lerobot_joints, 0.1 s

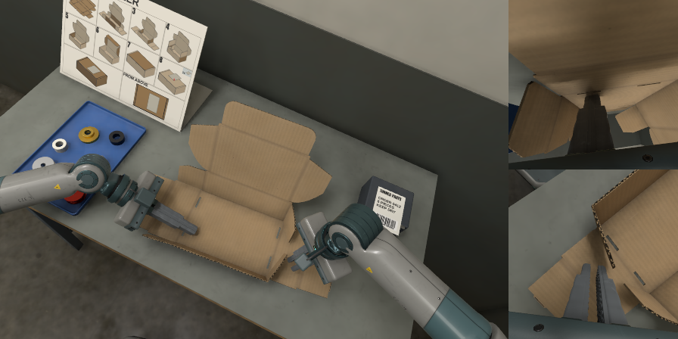R joints 71 64 -78 119 -95 83 -72, 497 -319 44, -1 15 -99, 81 58 8, 10. L joints 47 33 -65 103 -83 50 -49, 522 -55 19, -9 -86 -50, 99 -11 0, 0. Torso joints 660. Camera 266 -156 806, 51 -2 -86, 20 -97 14
{"right_j1.pos": 70.7, "right_j2.pos": 64.1, "right_j3.pos": -78.2, "right_j4.pos": 119.2, "right_j5.pos": -94.5, "right_j6.pos": 82.6, "right_j7.pos": -72.2, "right_grip.pos": 8, "left_j1.pos": 47.1, "left_j2.pos": 32.8, "left_j3.pos": -64.7, "left_j4.pos": 103.3, "left_j5.pos": -83.4, "left_j6.pos": 50.1, "left_j7.pos": -49.1, "left_grip.pos": 0, "t1.pos": 660.2}

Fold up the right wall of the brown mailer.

{"right_j1.pos": 71.0, "right_j2.pos": 65.8, "right_j3.pos": -78.1, "right_j4.pos": 118.3, "right_j5.pos": -94.8, "right_j6.pos": 83.2, "right_j7.pos": -85.4, "right_grip.pos": 11, "left_j1.pos": 47.3, "left_j2.pos": 32.4, "left_j3.pos": -66.1, "left_j4.pos": 102.6, "left_j5.pos": -85.2, "left_j6.pos": 50.8, "left_j7.pos": -47.9, "left_grip.pos": 0, "t1.pos": 659.0}
